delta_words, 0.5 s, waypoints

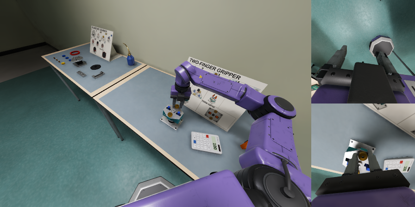R 125 448 392, 0 100 0, 99 0 -13, 31. L -554 289 134, 0 100 0, 97 0 26, 94. Base. Head -15 48. Camera 1364, 0 74 67, 100 0 0

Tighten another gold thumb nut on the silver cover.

R near 1 ccw 70 L right 0 B500500500
